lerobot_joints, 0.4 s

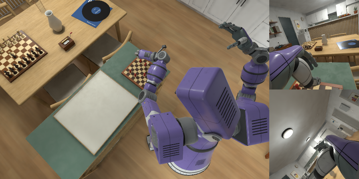R joints 39 42 17 120 -74 50 -120, 414 -200 545, 0 99 16, 97 -4 24, 96, tips 15 -12 123, 21 106 124, 4 106 125, -13 107 122. L joints 58 3 -38 71 -30 -96 99, 630 158 145, 44 16 -88, -29 -90 -31, 29, tips 15 -25 124, 24 -69 125, 6 -68 125, -10 -40 65. Torso joints 515. Base. Camera 5 338 1134, 34 -8 -94, -18 -98 2
{"right_j1.pos": 39.3, "right_j2.pos": 41.9, "right_j3.pos": 16.8, "right_j4.pos": 119.9, "right_j5.pos": -74.3, "right_j6.pos": 50.0, "right_j7.pos": -119.5, "right_grip.pos": 100, "right_thumb_x.pos": 15.0, "right_thumb_y.pos": -12.0, "right_thumb_z.pos": 123.1, "right_index_x.pos": 21.1, "right_index_y.pos": 105.6, "right_index_z.pos": 124.2, "right_middle_x.pos": 4.0, "right_middle_y.pos": 106.2, "right_middle_z.pos": 125.3, "right_ring_x.pos": -12.5, "right_ring_y.pos": 106.7, "right_ring_z.pos": 121.6, "left_j1.pos": 58.0, "left_j2.pos": 3.3, "left_j3.pos": -38.0, "left_j4.pos": 71.3, "left_j5.pos": -30.4, "left_j6.pos": -96.4, "left_j7.pos": 99.5, "left_grip.pos": 30, "left_thumb_x.pos": 14.9, "left_thumb_y.pos": -24.8, "left_thumb_z.pos": 124.1, "left_index_x.pos": 24.1, "left_index_y.pos": -69.1, "left_index_z.pos": 125.4, "left_middle_x.pos": 6.3, "left_middle_y.pos": -68.3, "left_middle_z.pos": 125.0, "left_ring_x.pos": -9.8, "left_ring_y.pos": -39.6, "left_ring_z.pos": 64.5, "t1.pos": 515.3, "forward.pos": 0.0, "left.pos": 0.0, "turn_left.pos": 0.0}

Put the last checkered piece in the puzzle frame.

{"right_j1.pos": 39.3, "right_j2.pos": 41.9, "right_j3.pos": 16.8, "right_j4.pos": 119.9, "right_j5.pos": -74.3, "right_j6.pos": 50.0, "right_j7.pos": -119.5, "right_grip.pos": 100, "right_thumb_x.pos": 14.9, "right_thumb_y.pos": -11.9, "right_thumb_z.pos": 123.1, "right_index_x.pos": 21.1, "right_index_y.pos": 105.6, "right_index_z.pos": 124.3, "right_middle_x.pos": 3.9, "right_middle_y.pos": 106.2, "right_middle_z.pos": 125.3, "right_ring_x.pos": -12.6, "right_ring_y.pos": 106.7, "right_ring_z.pos": 121.6, "left_j1.pos": 49.6, "left_j2.pos": 12.9, "left_j3.pos": -35.4, "left_j4.pos": 92.4, "left_j5.pos": -28.9, "left_j6.pos": -103.3, "left_j7.pos": 93.4, "left_grip.pos": 30, "left_thumb_x.pos": 15.0, "left_thumb_y.pos": -24.3, "left_thumb_z.pos": 123.7, "left_index_x.pos": 24.1, "left_index_y.pos": -69.4, "left_index_z.pos": 124.9, "left_middle_x.pos": 6.3, "left_middle_y.pos": -68.3, "left_middle_z.pos": 125.0, "left_ring_x.pos": -9.8, "left_ring_y.pos": -40.0, "left_ring_z.pos": 65.8, "t1.pos": 515.5, "forward.pos": 0.0, "left.pos": 0.0, "turn_left.pos": 0.0}
